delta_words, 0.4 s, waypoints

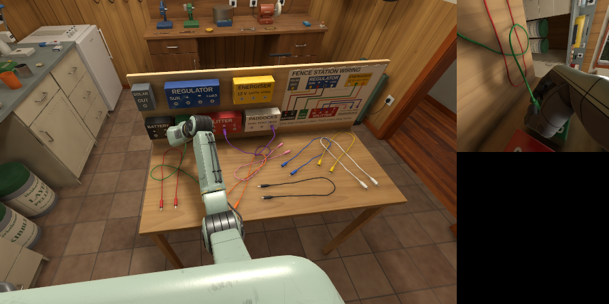R -195 647 667, 6 67 74, -97 22 -12, 1, tips 22 39 128, 26 64 131, 8 54 76, -13 51 68. Base. Head 83 48. Camera 742, 0 74 67, 100 0 0

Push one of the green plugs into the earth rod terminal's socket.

R left 2 up 4 away 4 close 1t501508497i501492495m500500500r500499500 B500500500
